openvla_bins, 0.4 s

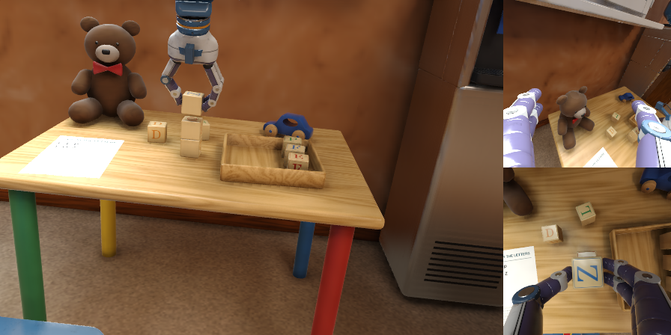R -119 -137 888, -9 76 64, 99 12 0, 35, tips 0 -26 145, 12 27 146, -12 27 146. L -392 -426 871, 53 12 84, 82 19 -54, 126, tips 0 75 145, 12 -74 147, -12 -74 147. Camera 333, 10 -93 -37

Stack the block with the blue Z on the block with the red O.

123 135 134 126 132 129 41 128 128 128 128 128 128 128 128 128 128 128 128 128 128 128 255 128 128 128 128 128 128 128 128 128
